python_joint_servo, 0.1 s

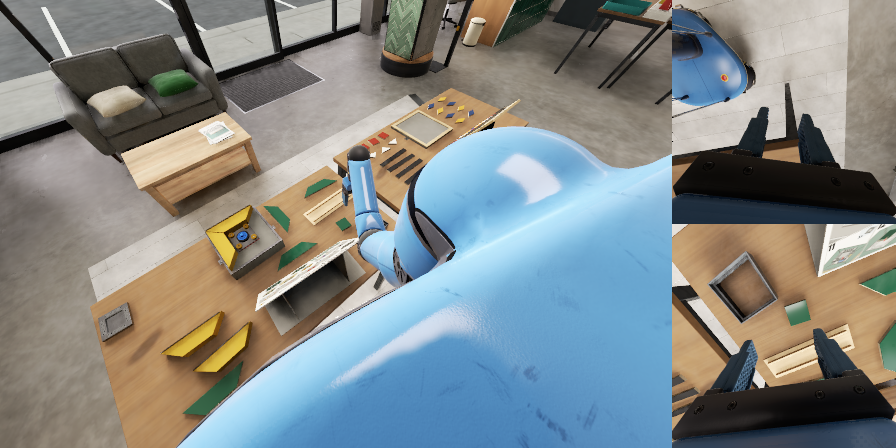R joints 35 24 82 0 -106 -19, 486 -502 206, -1 0 -100, 28 96 0, 74. L joints 88 -6 106 0 -100 -110, 91 531 124, 0 0 -100, 38 93 0, 40. Torso joints 845. Base. Camera 84 -46 941, 41 -36 -84, -66 -75 0
right.servo_j([0.613, 0.422, 1.430, -0.001, -1.857, -0.335])
right.gripper.move(0.074)
left.servo_j([1.538, -0.111, 1.856, 0.000, -1.744, -1.925])
left.gripper.move(0.040)
torso.move(0.845)
base.move(0.000, 0.000, 0.000)

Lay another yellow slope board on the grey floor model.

right.servo_j([0.616, 0.422, 1.428, 0.002, -1.857, -0.337])
left.servo_j([1.540, -0.115, 1.861, 0.000, -1.744, -1.927])
base.move(-0.001, -0.020, -0.108)
